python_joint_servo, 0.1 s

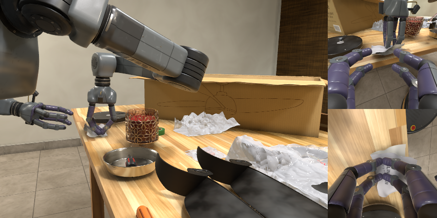R joints 59 39 -72 104 -110 91 119, 490 -26 18, -3 6 -100, -54 84 7, 0, tips 22 -7 174, 22 8 175, -22 8 175, -22 -7 175. L joints -37 73 5 128 149 -29 -9, 465 131 50, 40 -89 -23, -91 -41 0, 50, tips 22 35 176, 22 -34 176, -22 -34 176, -22 35 176. Torso joints 542. Camera -379 -660 296, 91 38 -18, 39 -92 0
right.servo_j([1.030, 0.677, -1.263, 1.818, -1.928, 1.587, 2.069])
right.gripper.move(0.000)
right.move_thumb(0.022, -0.007, 0.174)
right.move_index(0.022, 0.008, 0.175)
right.move_middle(-0.022, 0.008, 0.175)
right.move_ring(-0.022, -0.007, 0.175)
left.servo_j([-0.639, 1.279, 0.080, 2.230, 2.606, -0.503, -0.162])
left.gripper.move(0.050)
left.move_thumb(0.022, 0.035, 0.176)
left.move_index(0.022, -0.034, 0.176)
left.move_middle(-0.022, -0.034, 0.176)
left.move_ring(-0.022, 0.035, 0.176)
torso.move(0.542)

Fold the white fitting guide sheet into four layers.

right.servo_j([1.028, 0.678, -1.265, 1.816, -1.931, 1.583, 2.068])
right.gripper.move(0.015)
right.move_thumb(0.022, -0.018, 0.176)
right.move_index(0.022, 0.018, 0.176)
right.move_middle(-0.022, 0.017, 0.176)
right.move_ring(-0.022, -0.018, 0.176)
left.servo_j([-0.636, 1.279, 0.078, 2.230, 2.606, -0.502, -0.161])
